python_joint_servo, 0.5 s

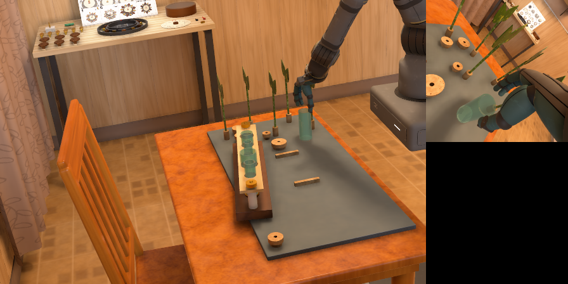R joints -39 29 -55 140 117 -11 -54, 351 -169 123, 0 0 -100, 28 -96 0, 53, tips 12 7 104, 17 72 106, 3 72 105. Torso joints 573. Base. Camera 752 1483 845, -6 -90 -43, -99 12 -11
arm.servo_j([-0.675, 0.506, -0.962, 2.450, 2.048, -0.186, -0.948])
arm.gripper.move(0.053)
arm.move_thumb(0.012, 0.007, 0.104)
arm.move_index(0.017, 0.072, 0.106)
arm.move_middle(0.003, 0.072, 0.105)
torso.move(0.573)
base.move(0.000, 0.000, 0.000)

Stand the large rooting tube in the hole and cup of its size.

arm.servo_j([-0.686, 0.641, -0.962, 2.433, 2.044, -0.088, -0.863])
arm.move_index(0.017, 0.071, 0.106)
arm.move_middle(0.003, 0.071, 0.105)
